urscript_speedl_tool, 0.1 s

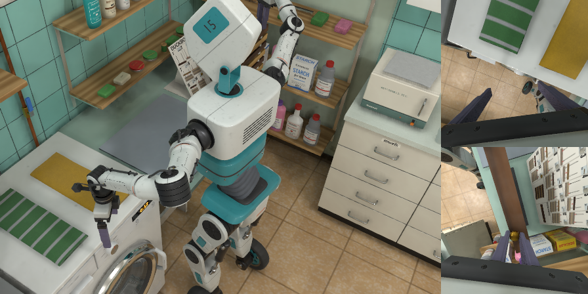R 250 1112 1962, 0 100 0, -56 0 83, 26. L -318 1307 902, 0 100 -1, -1 1 100, 128. Base. Camera 2254, 3 71 71, 100 -5 0

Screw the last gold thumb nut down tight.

speedl(in_tool([0.000, 0.000, 0.000, 0.00, 0.00, 2.09]), a=5) # right
rq_move(209) # right
speedl(in_tool([0.000, 0.000, 0.000, 0.00, 0.00, 0.00]), a=5) # left
rq_move(0) # left
set_base([0.000, 0.000, 0.00])
